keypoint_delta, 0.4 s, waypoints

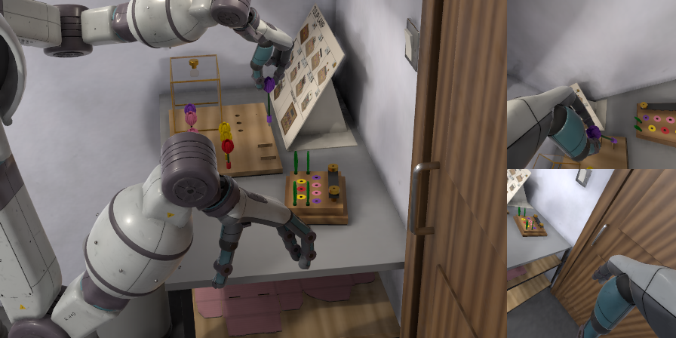R -15 810 1117, 0 100 0, 91 0 42, 119, tips 21 -13 152, 30 130 154, 6 130 155. L 10 790 1827, -13 98 16, -78 0 -63, 12, tips 21 -34 153, 23 -77 155, 9 -56 79. Base. Camera 1068, -2 49 87, 100 3 0

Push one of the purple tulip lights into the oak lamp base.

R500500500500501499500501500 L586534456513500510495500494t501490498i501509498m500500500 B500500500
